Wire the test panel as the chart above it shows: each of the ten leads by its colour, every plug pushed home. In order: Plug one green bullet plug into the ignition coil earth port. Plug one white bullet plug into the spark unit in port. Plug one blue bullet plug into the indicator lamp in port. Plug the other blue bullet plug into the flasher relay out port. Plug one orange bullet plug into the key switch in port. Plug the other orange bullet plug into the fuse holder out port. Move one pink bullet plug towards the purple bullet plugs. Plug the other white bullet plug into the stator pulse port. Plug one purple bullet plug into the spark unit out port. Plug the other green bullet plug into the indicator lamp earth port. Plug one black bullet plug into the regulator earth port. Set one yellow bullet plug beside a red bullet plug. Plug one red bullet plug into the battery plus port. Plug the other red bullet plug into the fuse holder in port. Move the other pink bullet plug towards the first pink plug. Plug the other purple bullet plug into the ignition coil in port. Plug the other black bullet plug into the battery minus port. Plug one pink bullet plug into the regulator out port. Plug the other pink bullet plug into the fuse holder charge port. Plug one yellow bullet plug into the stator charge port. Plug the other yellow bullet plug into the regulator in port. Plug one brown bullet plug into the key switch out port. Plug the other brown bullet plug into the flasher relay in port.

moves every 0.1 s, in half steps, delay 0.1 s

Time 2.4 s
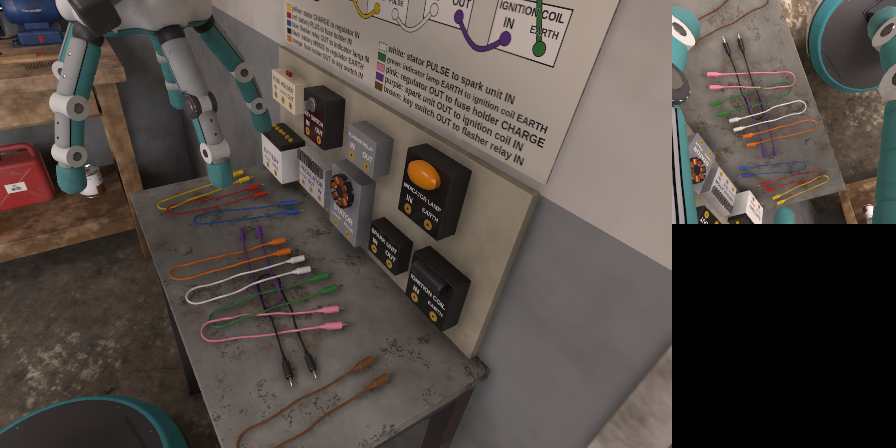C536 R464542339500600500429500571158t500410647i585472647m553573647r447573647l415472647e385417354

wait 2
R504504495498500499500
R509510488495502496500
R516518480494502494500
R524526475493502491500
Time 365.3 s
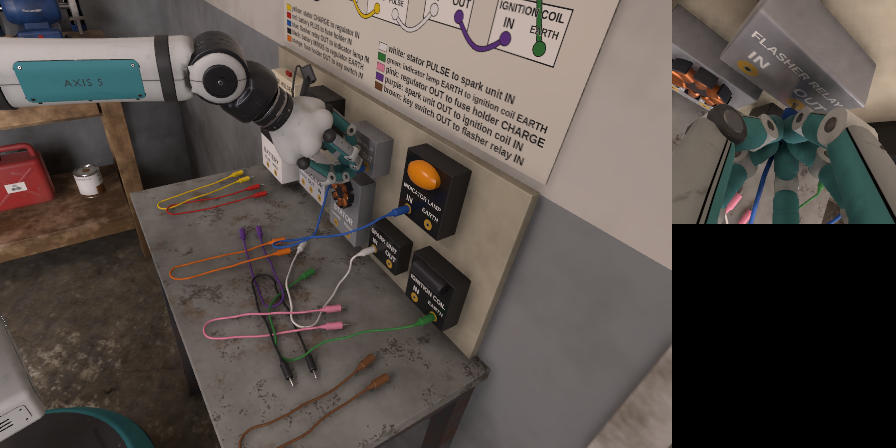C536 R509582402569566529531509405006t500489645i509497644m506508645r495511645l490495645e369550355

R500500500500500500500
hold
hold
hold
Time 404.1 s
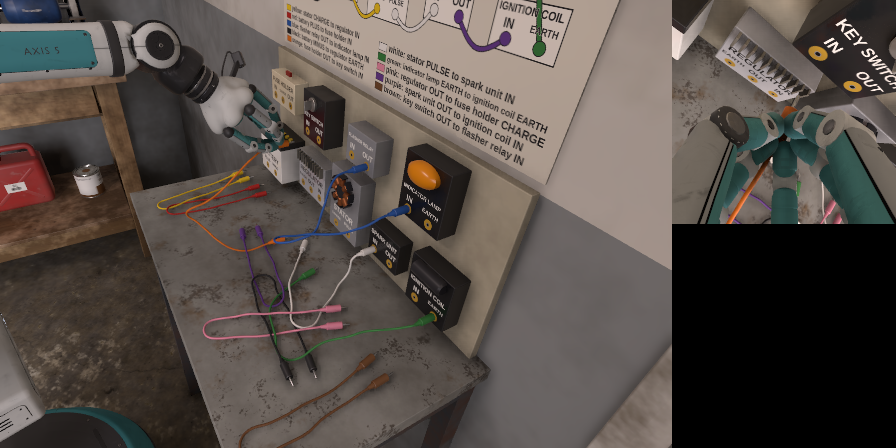C536 R474588437566569529532509406009t500488647i511496647m508510647r493510647l489496647e354547355

R518492515
R514496509l509513492
Rr499485493
hold
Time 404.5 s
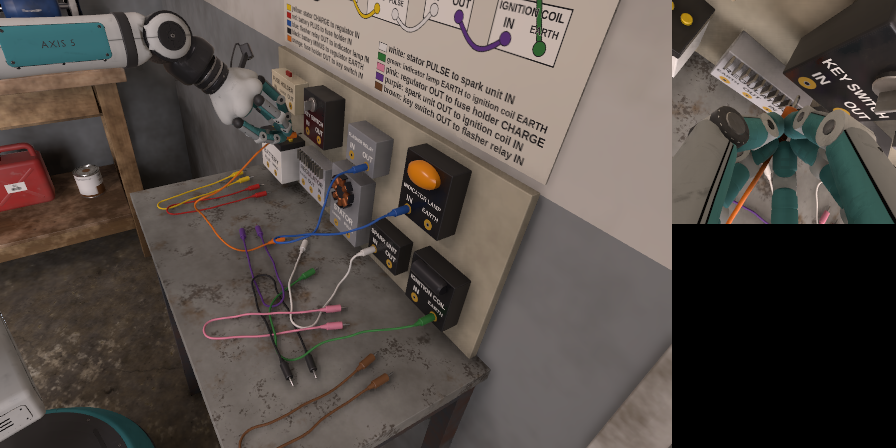C536 R478586441566569529532509406009t500488647i511496647m508510647r493510647l489496647e358548358

Rl509513492
hold
hold
hold
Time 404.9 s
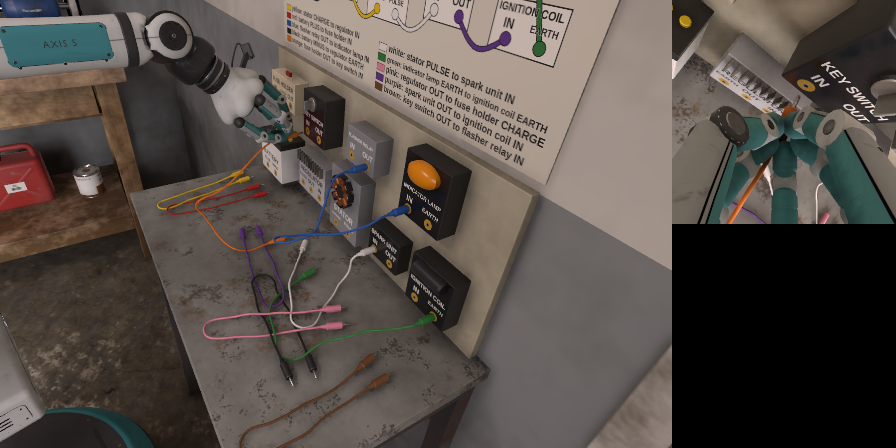C536 R478586441566569529532509406009t500488647i511496647m508510647r494510647l489496647e358548358

R501498498r499484493
R504496501l509514492
R506496502
R508496503
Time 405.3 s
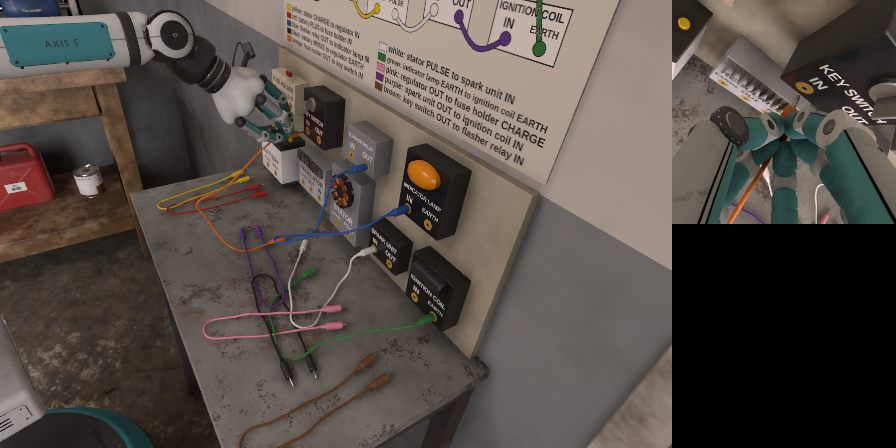C536 R479586442566569529532509406009t500488647i511496647m508510647r494510647l489496647e359548358

R506496502501502498500
R504496501
hold
R501498496
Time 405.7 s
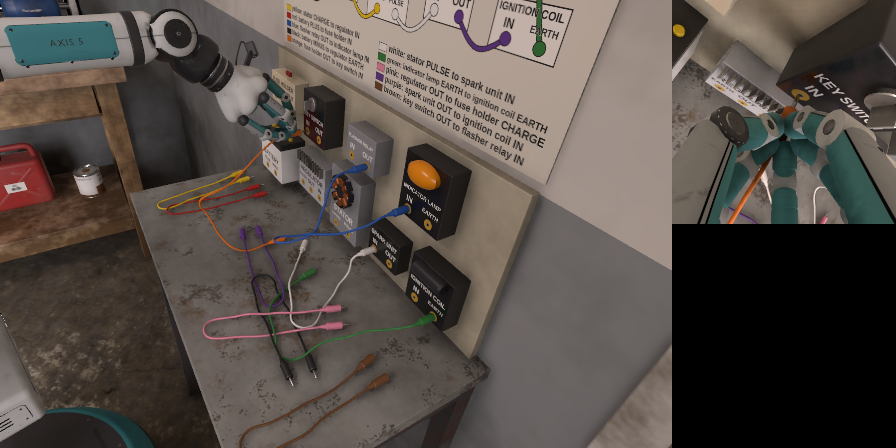C536 R480585443567568529531509405009t500488647i511496647m508510647r494510647l489496647e360548359

R501500496r498484492
R503498499
hold
R500498500r498484492l510515491
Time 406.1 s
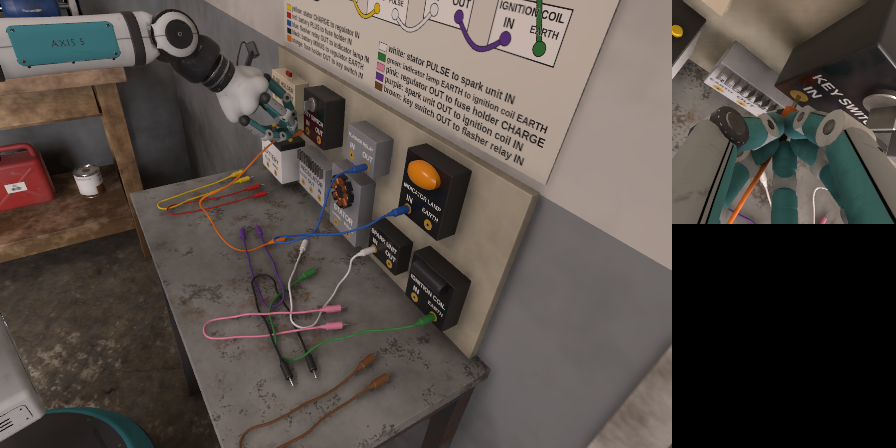C536 R480585443567568529531509405009t500488647i511496647m508510647r494510647l489496647e360548360

R501498498
R503498499r498483492
hold
R500498500
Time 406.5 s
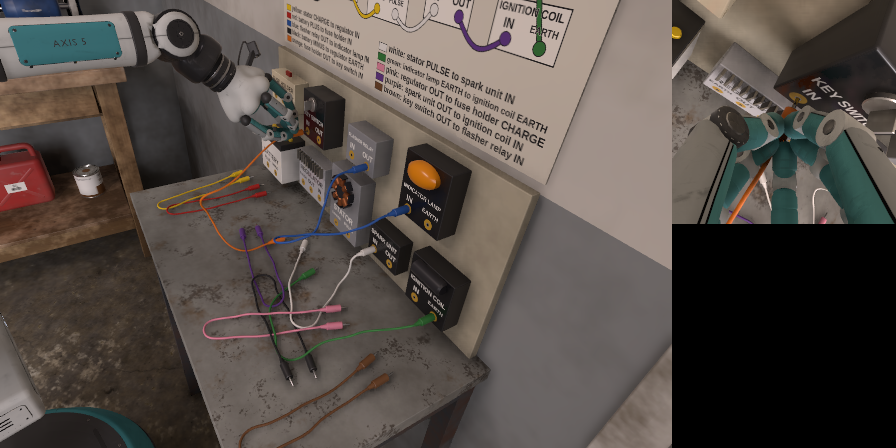C536 R481585443567569529531509405009t500488647i511496647m508510647r493510647l489496647e360549360

R500498500
R503498499
R503498499
R503498499r499482492l510515491
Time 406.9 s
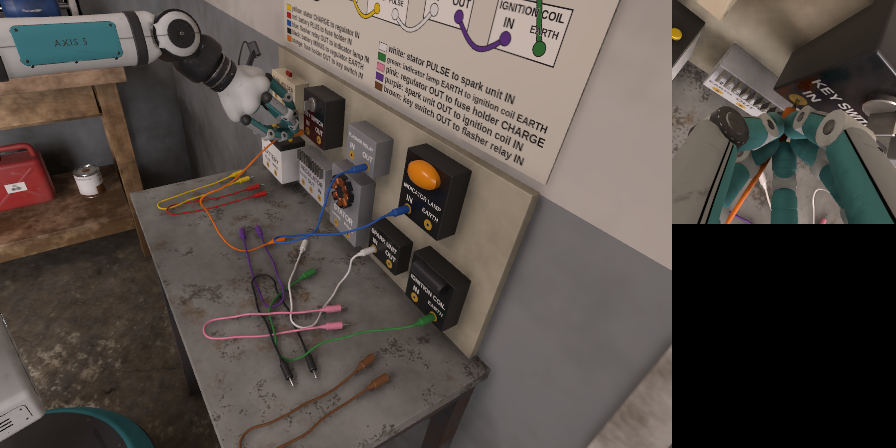C536 R481585443567569529531509405009t500488647i511496647m508510647r493510647l489496647e361549360

R499498497
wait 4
Rl510516491
R501498498
hold
R503498499
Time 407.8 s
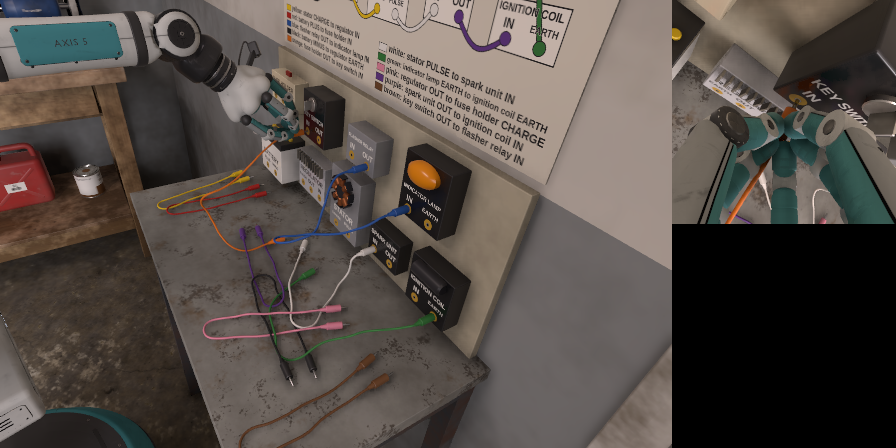C536 R481585443567568529531509405009t500488647i511496647m508510647r493510647l489496647e361549360

R504500499r499481491
R504500499
R504498499l511516490
R504498499
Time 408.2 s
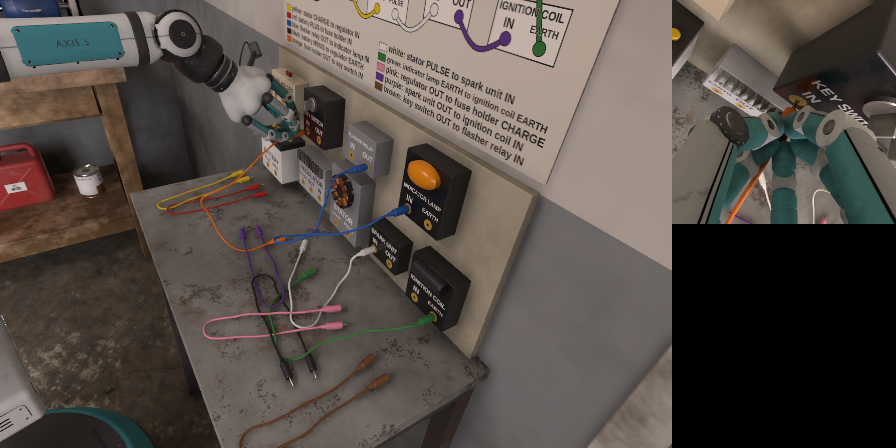C536 R481586443567569529531509405009t500488647i511496647m507510647r493510647l489496647e361549361

R506500500
hold
hold
hold
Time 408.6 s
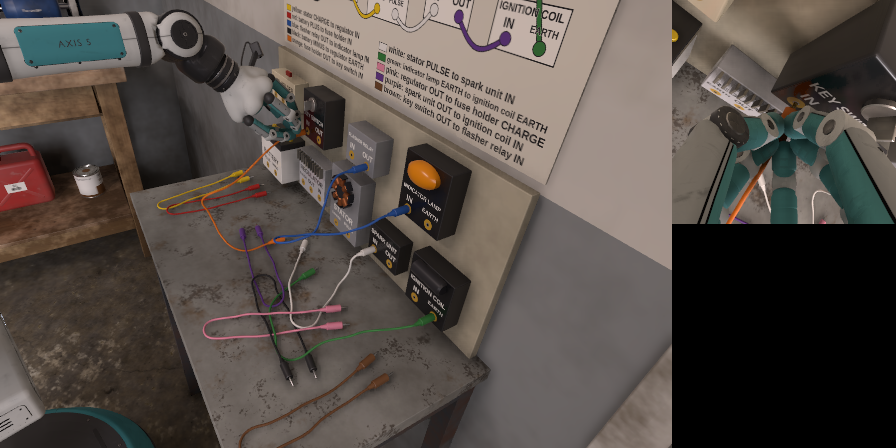C536 R482586443567569529531509405009t500488647i511496647m507510647r493510647l489496647e362549361

hold
R504500499r499481490
R506500502
R508500503
Rr500480490l512516490
R510502502l512516489
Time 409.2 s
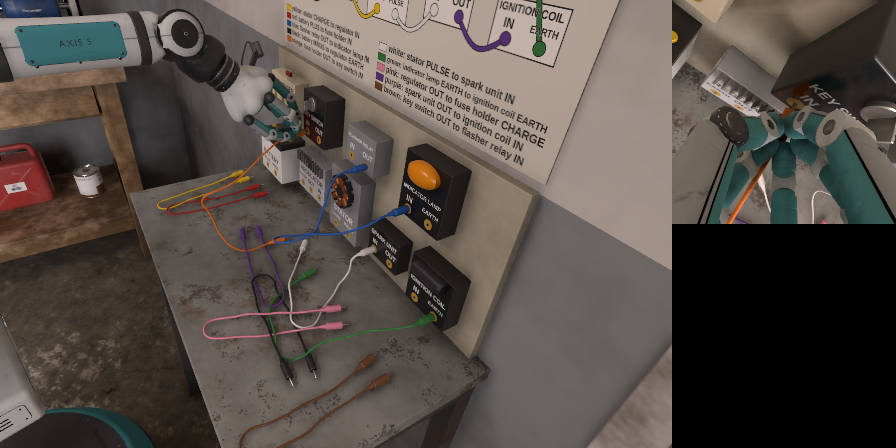C536 R482585444567569528531509405009t500488647i511496647m507510647r493510647l488497647e362549361

hold
R511502504l513516489
hold
R513504505r501479489
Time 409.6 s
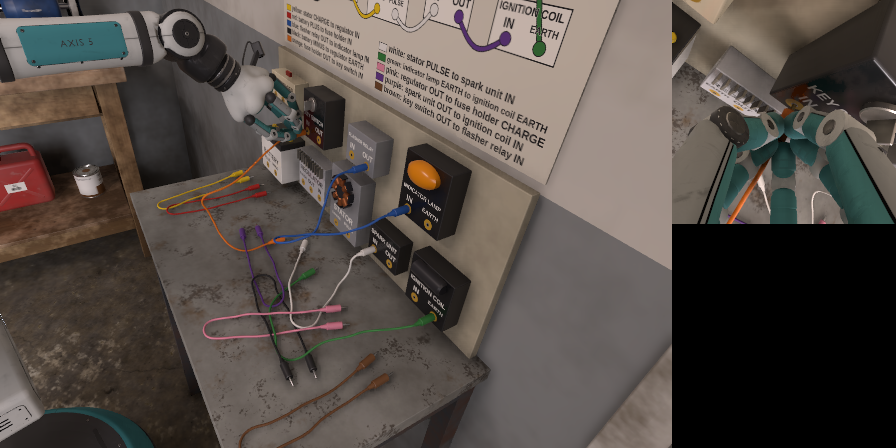C536 R482585444567569528531509405009t500488647i511496647m507510647r492510647l488497647e362549361

hold
R503500499500500500500r502479489l514515489
Rl515515488
hold
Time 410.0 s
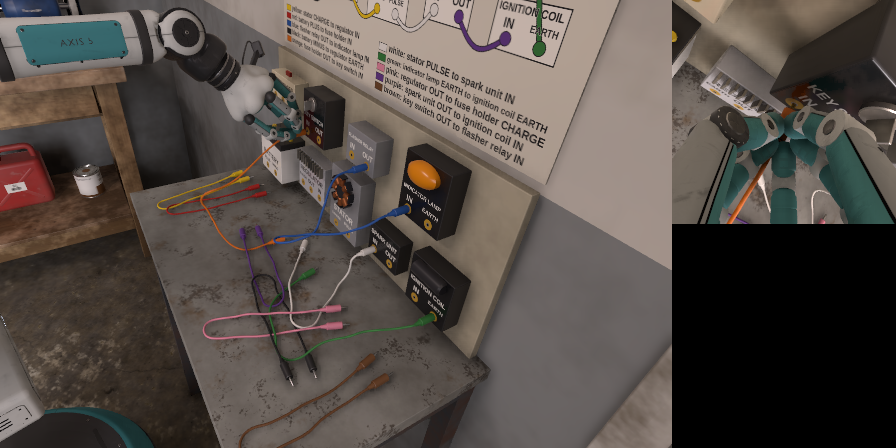C536 R482585443566569528531509405009t500488647i511496647m507510647r493510647l488496647e362549361

hold
Rr502479488
hold
Rl515516488
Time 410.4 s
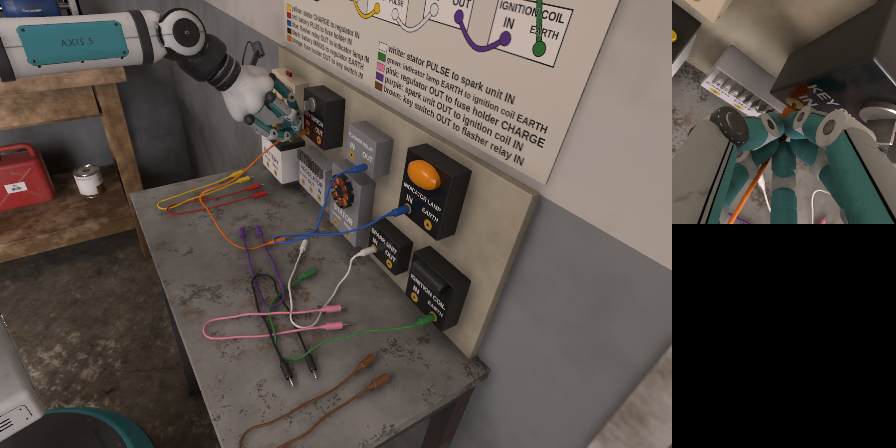C536 R482585443566569528531509405009t500488647i511496647m507510647r493510647l488496647e362549361

hold
Rt500499499i501500499m500500499r501480488l513515488
R503500499501500498500t500496500i504499500m502503500r498484489l509514489
R501500498t500495500i505498500m503504500r497485489l507514489
R501502498r496486490l506514490
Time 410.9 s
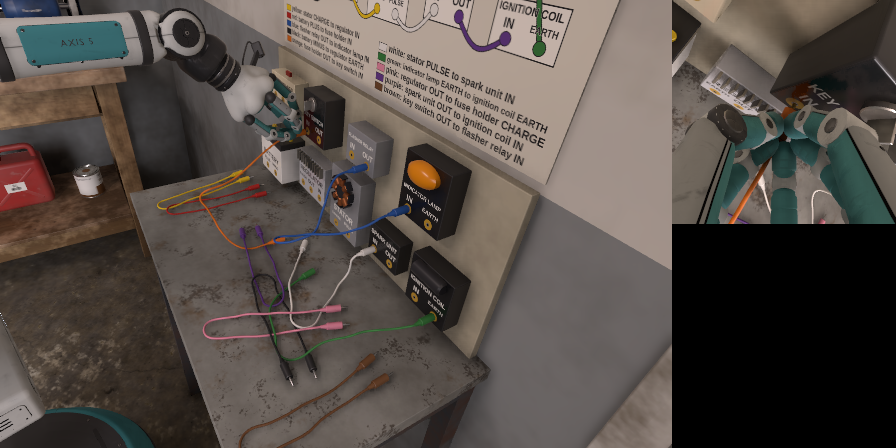C536 R482586443567569528531508405010t500486646i512496647m508511647r493510646l489496646e362549361

R499502497r496486492l505513491
Rr495487493l505513493
R497500497r495487494l504513494
Rr494488495l503513495
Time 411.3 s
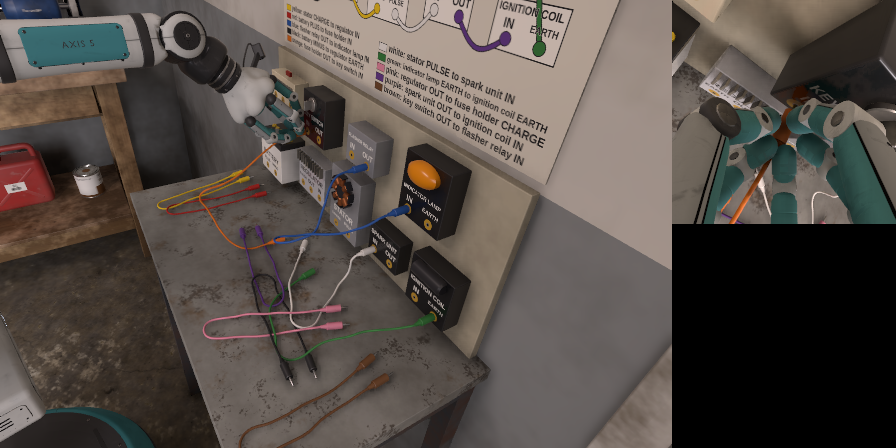C536 R483586444567569528531508405016t500482647i516495647m510514647r493510643l488496643e362549361

Rr494488496l503513496
Rt500502500i498501500m499498500r494496500l498507500
Rt500505500i494502500m497495500r496503503l495501503
Rt500505500r496504503l495499503
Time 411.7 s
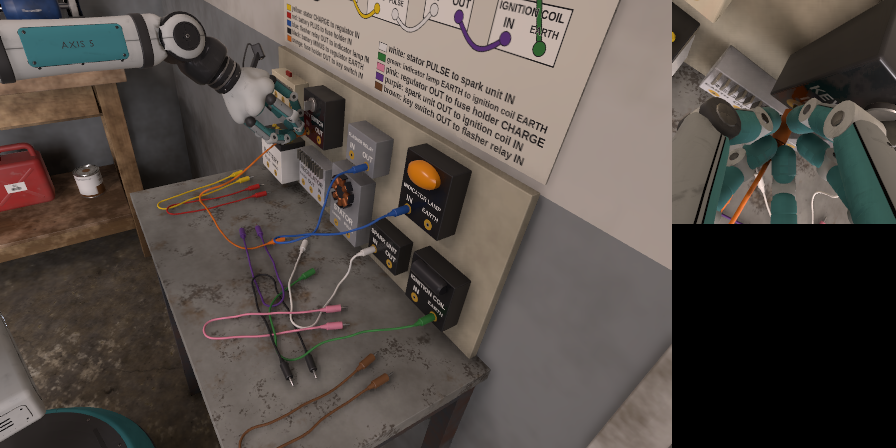C536 R483586444567569528531509405016t500483647i516495647m510514647r492511644l487496644e362549361

Rt500502499i497501498m498497498r499501501l499500501
Rt500505497i492503495m495494496r503495498l506502498
Rt500508496i489504493m493491494r507490495l512504495
Rt500508496i489504493m493490493r507490494l512504494
